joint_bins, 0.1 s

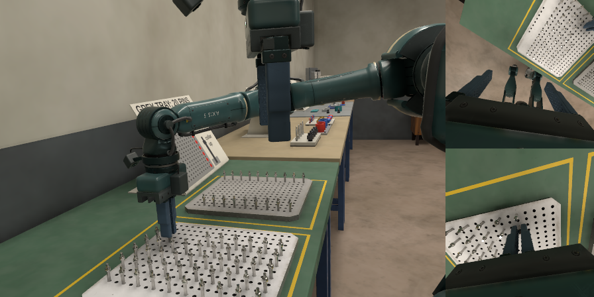R joints 82 18 -86 60 -97 87 -119, 584 -118 38, 0 0 -100, -33 -95 0, 7. L joints 112 37 -84 106 -68 103 -108, 397 126 268, 0 0 -100, 0 -100 0, 110. Torso joints 380. Base. Camera 436 520 319, 5 -98 -19, -100 -4 -7

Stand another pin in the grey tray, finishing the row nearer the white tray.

130 128 129 129 129 130 128 1 128 128 128 128 128 128 128 255 128 128 128 128
